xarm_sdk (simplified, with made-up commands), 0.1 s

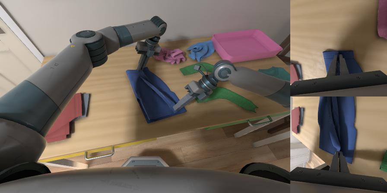R 424 -159 791, -18 54 -82, 27 -77 -57, 5. L 694 30 791, -12 34 -93, 31 -88 -36, 8. Base. Head 0 57. Camera 126 -2 1357, 54 0 -84, 0 -100 0
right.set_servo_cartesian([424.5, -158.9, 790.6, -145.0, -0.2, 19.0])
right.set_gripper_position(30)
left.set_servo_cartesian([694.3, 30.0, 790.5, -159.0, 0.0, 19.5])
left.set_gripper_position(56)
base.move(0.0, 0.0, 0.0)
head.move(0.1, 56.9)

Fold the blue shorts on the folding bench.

right.set_servo_cartesian([424.5, -158.8, 790.6, -144.8, 0.3, 19.0])
right.set_gripper_position(123)
left.set_servo_cartesian([694.5, 30.2, 790.5, -159.0, -0.1, 19.4])
left.set_gripper_position(230)
base.move(0.0, 0.1, 0.0)
